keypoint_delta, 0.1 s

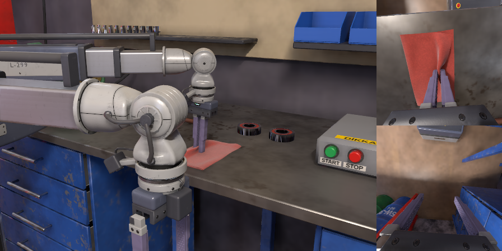R -39 364 472, 0 100 0, 58 0 81, 80. L 27 364 981, -5 100 3, -81 -6 58, 7. Camera 1279, 0 29 96, 100 1 0

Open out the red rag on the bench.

R500500500 L502500498502501498495500503
